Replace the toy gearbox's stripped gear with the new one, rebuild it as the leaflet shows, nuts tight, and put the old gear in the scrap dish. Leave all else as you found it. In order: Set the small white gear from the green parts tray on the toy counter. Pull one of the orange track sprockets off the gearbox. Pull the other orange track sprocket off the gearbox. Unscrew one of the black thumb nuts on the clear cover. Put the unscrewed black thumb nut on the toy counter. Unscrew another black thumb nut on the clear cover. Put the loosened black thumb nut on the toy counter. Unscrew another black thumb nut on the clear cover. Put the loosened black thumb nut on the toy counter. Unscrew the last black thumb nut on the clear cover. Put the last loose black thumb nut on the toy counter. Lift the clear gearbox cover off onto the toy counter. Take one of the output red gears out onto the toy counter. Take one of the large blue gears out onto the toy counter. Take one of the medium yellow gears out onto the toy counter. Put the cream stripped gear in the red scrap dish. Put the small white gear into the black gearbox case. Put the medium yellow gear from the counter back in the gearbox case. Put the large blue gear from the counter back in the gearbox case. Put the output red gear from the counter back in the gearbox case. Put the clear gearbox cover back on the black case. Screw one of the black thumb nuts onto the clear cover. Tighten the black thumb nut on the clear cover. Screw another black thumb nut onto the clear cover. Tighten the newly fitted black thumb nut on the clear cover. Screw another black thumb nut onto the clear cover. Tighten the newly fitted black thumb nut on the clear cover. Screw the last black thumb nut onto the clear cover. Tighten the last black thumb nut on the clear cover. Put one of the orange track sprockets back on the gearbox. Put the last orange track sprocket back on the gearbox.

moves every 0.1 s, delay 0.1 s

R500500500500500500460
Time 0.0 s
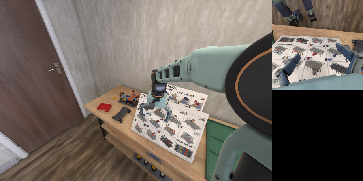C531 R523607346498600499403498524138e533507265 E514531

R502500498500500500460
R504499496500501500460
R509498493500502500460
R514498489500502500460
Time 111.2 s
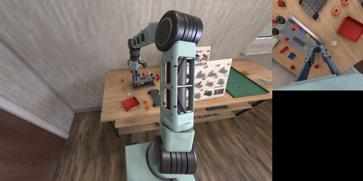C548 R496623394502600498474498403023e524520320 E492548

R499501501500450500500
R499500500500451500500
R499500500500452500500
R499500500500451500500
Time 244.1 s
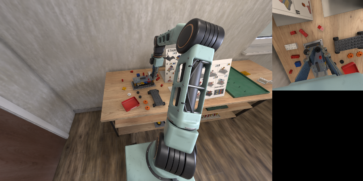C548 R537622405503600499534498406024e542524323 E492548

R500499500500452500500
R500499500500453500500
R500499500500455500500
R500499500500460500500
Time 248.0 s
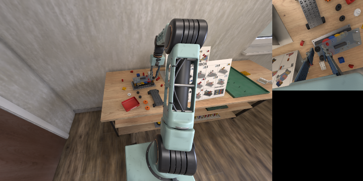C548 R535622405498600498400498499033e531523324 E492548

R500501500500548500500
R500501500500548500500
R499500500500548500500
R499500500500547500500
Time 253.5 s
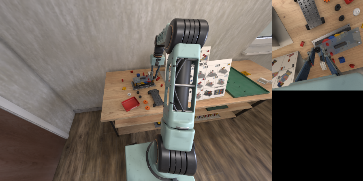C548 R535622404498600497401498483023e531523324 E492548

R500499502500452500500
R500499502500452500500
R499500501501452501500
R499501500500453501500
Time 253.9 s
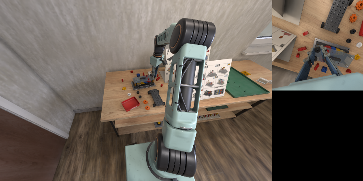C548 R536622405501600497438498421023e536524324 E492548

R499501500500453500500
R500500500500452500500
R500500500500452500500
R500501501500451500500
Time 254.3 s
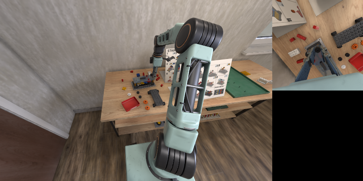C548 R536622405502600498506498400023e541524323 E492548

R499500501500452500500
R499500500500453500500
R500500500500453501500
R501500500500455501500
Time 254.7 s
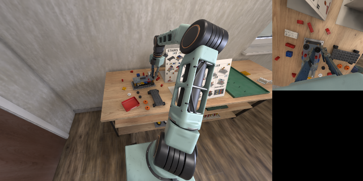C548 R536622406503600500572498430023e546526323 E492548

R501500500500461500500
R500500500500468500500
R500500500500477500500
R500500500500486500500
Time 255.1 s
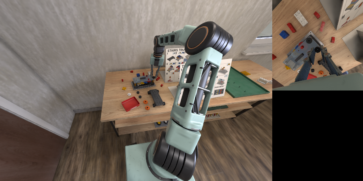C548 R536622407502600501599498483023e551527323 E492548

R500500499500493500500
hold
R500500500
hold
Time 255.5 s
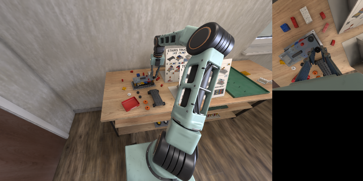C548 R536622407502600502600498497023e552527323 E492548

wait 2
R500498500500502500500
R500495500500504500500
R500490500500506500500
R500488499500509500500
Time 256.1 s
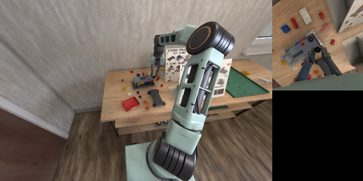C548 R536620407502600502600498493023e551527323 E492548

R499491499500513500500
R497496498500515500500
R494499495500516500500
R490500491500518500500
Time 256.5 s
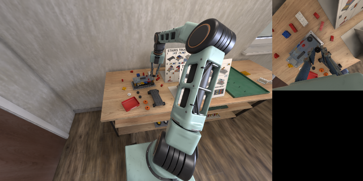C548 R535617406502600501596498473023e549525321 E492548

R487500488500518500500
R485500486500518500500
R483500484499518500500
R481500482499518500500
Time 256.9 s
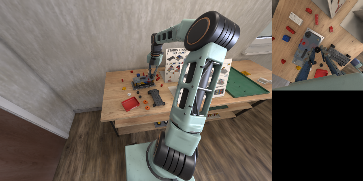C548 R529617400503600501585498447023e545521318 E492548

R482500482500517500500
R482499482500517500500
R484500484500518500500
R486502486499518500500
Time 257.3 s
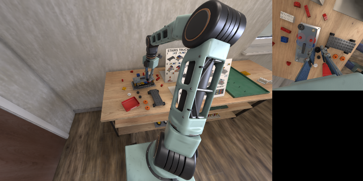C548 R521617392503600500567498426023e540516313 E492548

R487506486499518501500
R488511486500518500500
R489516486500518500500
R490520487500517500500
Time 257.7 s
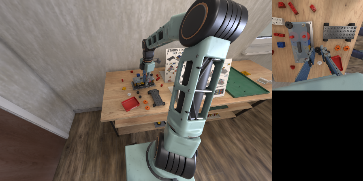C548 R516621385503600499544498410023e536513310 E492548

R492527489500514500500
R494531492500510500500
R497529496500505500500
R498523499
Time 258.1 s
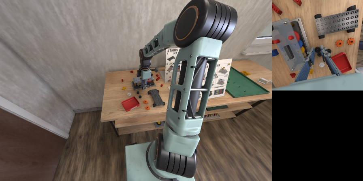C548 R513633381502600498526498404023e533514312 E492548

R499516500
R500510500500500500500
R501505500
R501503500
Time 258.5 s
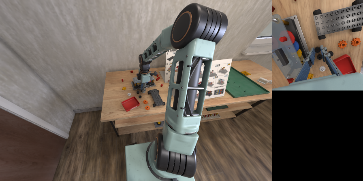C548 R512639381502600498526498403023e533517316 E492548

R500504500
R500505500
R500504500
R500502500
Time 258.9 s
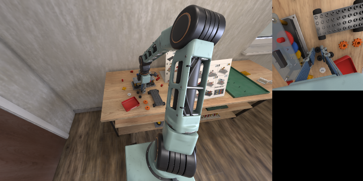C548 R512641381502600498526498403023e533517317 E492548

hold
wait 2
R500500500500500500514
R500500500500500500510
hold
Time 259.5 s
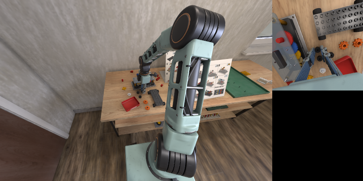C548 R512642381502600498526498403025e533518317 E492548

hold
hold
hold
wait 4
R500497501500502500500
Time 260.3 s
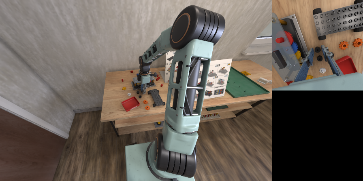C548 R512642381502600498526498403033e533518317 E492548

R500493501500504500500
R501487500500507500500
R501483500500510500500
R501482501500513500500
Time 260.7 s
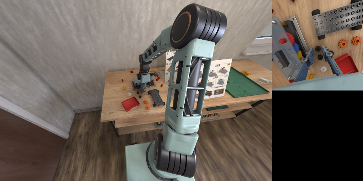C548 R513638381502600498520498402033e533516315 E492548

R500483501500515500500
R500485501500517500500
R500487501500519500500
R501489501500519500500
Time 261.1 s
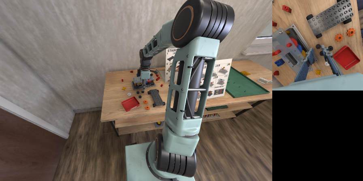C548 R513631381502600498497498400033e531513311 E492548

R501490503500518500500
R501490503500518500500
R501492503500518500500
R502492503500518500500
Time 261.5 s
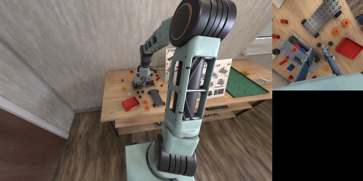C548 R513626382501600498468498405033e529512309 E492548

R502492504499518500500
R502492504500518500500
R502493504500518500500
R502493504500519500500
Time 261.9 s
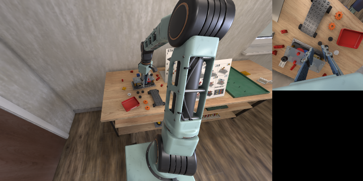C548 R513623383500600498443498418033e528512309 E492548

R503494505500519500500
R503494505500518500500
R503494505500518500500
R503495505500518500500
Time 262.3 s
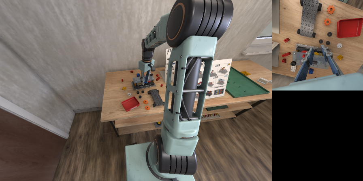C548 R514620385500600498422498437033e526512309 E492548

R503495506500518500500
R503496506500519500500
R503497505500518500500
R503497506500518500500
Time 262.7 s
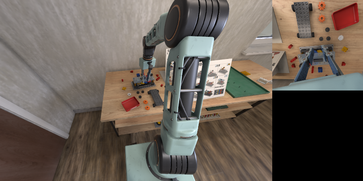C548 R515617388499600498407498462033e525512310 E492548

R504497506500518500500
R503498506500518500500
R503498505500519500500
R502499505500518500500
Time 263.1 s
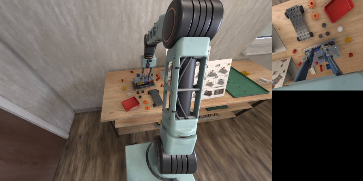C548 R516616390498600498401498490033e524513311 E492548

R503499506500518500500
R503500505500518500500
R503500505500519500500
R503499505500519500500
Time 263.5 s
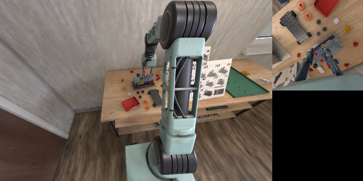C548 R517616393498600498402498518033e523514313 E492548

R504500505500518500500e501502503
R504500506500518500500
R503500506500518500500
R503501506500519500500
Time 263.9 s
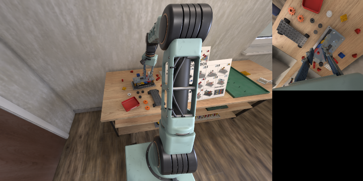C548 R519616395497600499411498545033e523515315 E492548

R503501507500519500500
R503500507501518500500
R504500506500518499500
R505500506500518499500
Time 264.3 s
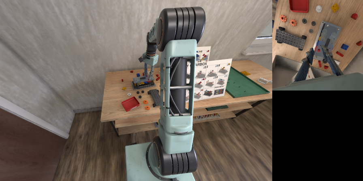C548 R520616398497600500427498569033e522517316 E492548

R503500508500518500500
R503499508500518500500
R504500508500519500500
R504500508501519500500
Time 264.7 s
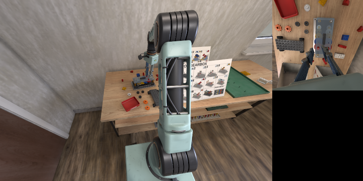C548 R522616402498600500450499586033e520519319 E492548

R504499508501518500500
R504500507500518500500
R504501508500518500500
R504501508500518500500
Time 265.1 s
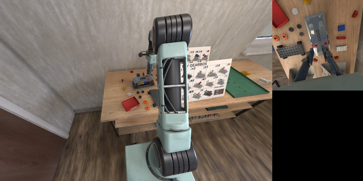C548 R524616406498600501477498597033e519521322 E492548

R505500508500518500500
R505500507500518500500
R504500507501518500500
R504501507500519500500
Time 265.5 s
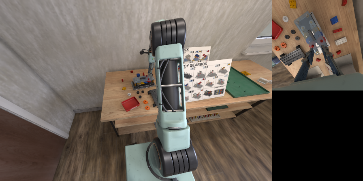C548 R526616410498600502505499600033e518524325 E492548

R504501507500519500500
R504500506500518500500
R503499506500518500500
R504500506500518500500
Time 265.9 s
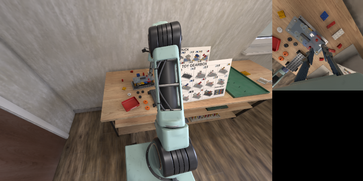C548 R528616413499600502533499594033e517527327 E492548

R503501506500518500500
R503501505500518500500
R503501505501518499500
R503500505501519499500
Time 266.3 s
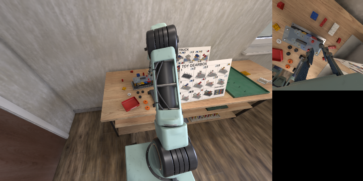C548 R529616415499600502558499581033e517529330 E492548

R502501505500519500500
R503501504500518500500
R502501504500518500500
R501500503500518500500
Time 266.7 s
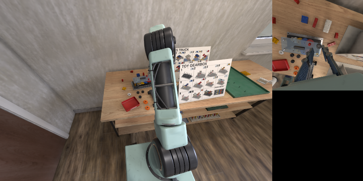C548 R531616417501600503579498561033e515531331 E492548

R502501503500519500500
R502500503500519500500
R501500502500518500500
R500500501500518500500
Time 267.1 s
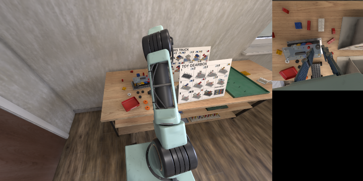C548 R532616419501600502593498536033e514533333 E492548

R500501501500518500500
R500504500500517500500
R500506500500516500500
R501507500500514500500
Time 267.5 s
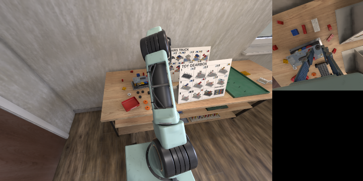C548 R532617419502600502600498509033e513534333 E492548

R501507500500511500500
R500505500500508500500
R500503500500505500500
R500502500
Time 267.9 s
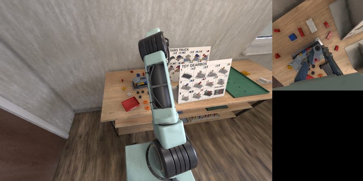C548 R533620419502600501600498492033e512536334 E492548

R500503500
R500504500
R500504500
hold
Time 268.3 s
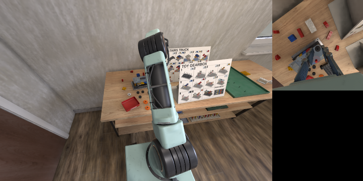C548 R533621419502600501599498490033e512536334 E492548

R499501500
hold
hold
R500502500
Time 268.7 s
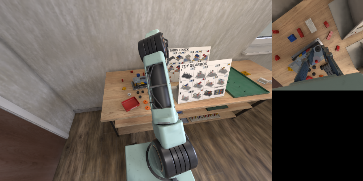C548 R533622419502600501599498490033e512536334 E492548

R500505500
R500505500
hold
hold
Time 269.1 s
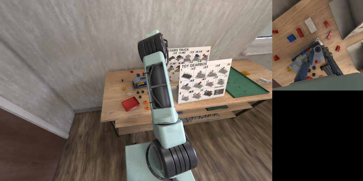C548 R533623419502600501599498490033e511537335 E492548

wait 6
R501501500
R501501499
hold
hold
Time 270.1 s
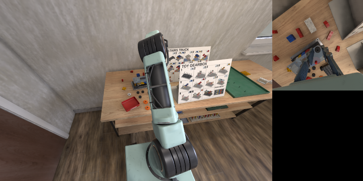C548 R533624419502600501599498490033e511537335 E492548

hold
R500500500500500500477
hold
hold
hold
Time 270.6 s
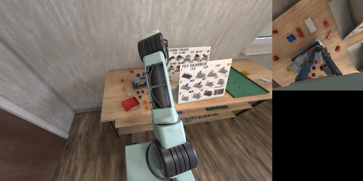C548 R533624419502600501599498490024e511536335 E492548

hold
hold
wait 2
R500500500500495500500
R500500500500488500500
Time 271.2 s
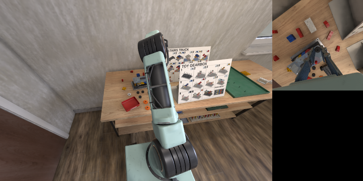C548 R533624419502600501599498490023e511536335 E492548

R500500500500479500500
R500500500500470500500
R501500500500461500500
R501500500500455500500
